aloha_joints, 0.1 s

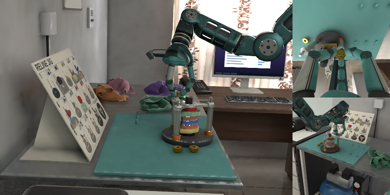R joints 13 30 83 38 -97 118, 558 -45 149, -1 0 -100, -51 -86 0, 21, tips 0 -20 152, 16 9 151, -15 9 151. Torso joints 843. Base. Camera 636 1129 400, 2 -97 -23, -100 -3 3
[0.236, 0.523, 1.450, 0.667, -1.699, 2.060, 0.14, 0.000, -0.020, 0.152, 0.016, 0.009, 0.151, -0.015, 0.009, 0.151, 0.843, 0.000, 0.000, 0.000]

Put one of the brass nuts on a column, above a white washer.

[0.198, 0.444, 1.590, 0.464, -1.502, 2.460, 0.04, 0.000, -0.006, 0.145, 0.006, -0.005, 0.144, -0.003, -0.004, 0.142, 0.844, 0.000, 0.000, 0.000]
